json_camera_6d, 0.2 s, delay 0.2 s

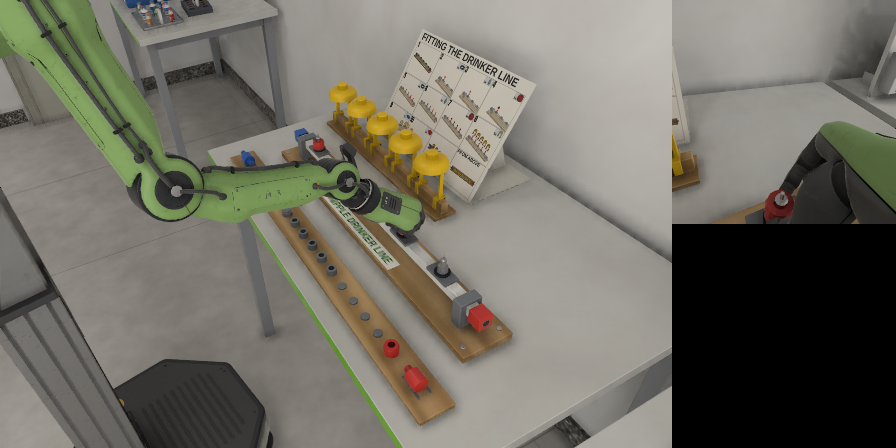R 135 3 1068, 17 42 89, 96 12 -24, 11, tips 14 29 124, 15 65 125, 7 45 62, -10 43 56. Base. Camera 786, -7 -77 -63
{"arm": {"position": [0.135, 0.003, 1.068], "rotation": [0.205, -0.902, 0.380, 0.964, 0.118, -0.240], "gripper": 0.011, "thumb": [0.014, 0.029, 0.124], "index": [0.015, 0.065, 0.125], "middle": [0.007, 0.045, 0.062], "ring": [-0.010, 0.043, 0.056]}, "base": [0.000, 0.000, 0.000]}

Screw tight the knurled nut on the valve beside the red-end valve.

{"arm": {"position": [0.135, 0.003, 1.068], "rotation": [0.209, -0.908, 0.362, 0.961, 0.123, -0.247], "gripper": 0.017, "thumb": [0.014, 0.025, 0.125], "index": [0.015, 0.069, 0.125], "middle": [0.007, 0.045, 0.062], "ring": [-0.010, 0.043, 0.056]}, "base": [0.000, 0.000, 0.000]}
